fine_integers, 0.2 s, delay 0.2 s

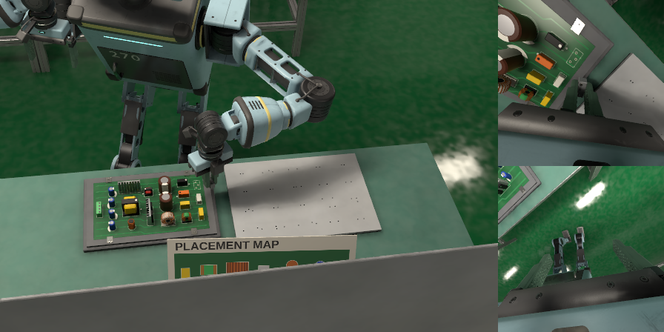R 299 -179 1134, 0 0 -100, 0 -100 0, 110. L 439 290 915, 0 0 -100, -69 72 0, 13. Base. Camera 1500 529 2267, -64 -8 -76, -19 98 6
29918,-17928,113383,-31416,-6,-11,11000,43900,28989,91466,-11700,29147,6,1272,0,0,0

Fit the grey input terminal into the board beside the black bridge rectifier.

29932,-17940,113383,-31408,-9,-16,11000,42710,24965,90298,-5656,30928,42,0,18,-13,0
